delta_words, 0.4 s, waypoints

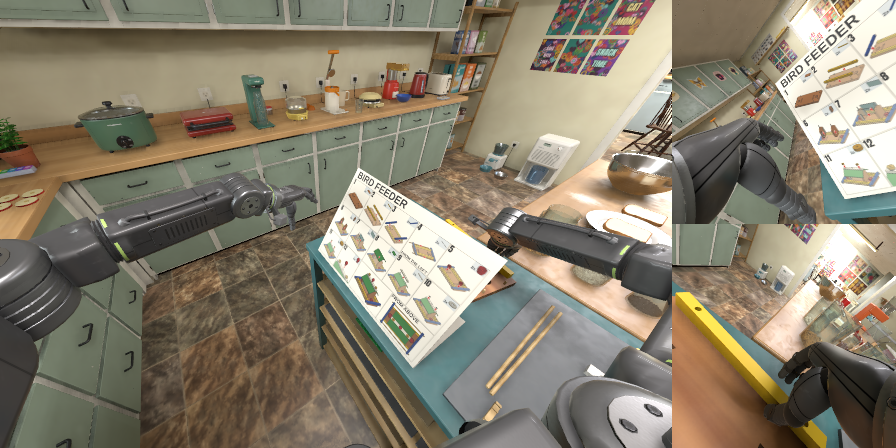R 479 518 475, -3 100 8, 86 -1 51, 36, tips 13 15 105, 17 63 105, 4 64 105, -11 64 102, -23 65 92. L -89 370 485, 20 94 28, -54 34 -77, 81, tips 13 10 103, 18 -89 104, 3 -90 105, -11 -90 102, -24 -88 86. Base. Head -18 40. Camera 560, 0 64 77, 100 0 0

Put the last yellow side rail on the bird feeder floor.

R right 1 up 21 tipaway 0 open 1t500500500i499500500m500500500r500500500l500500500 L right 0 B500500500
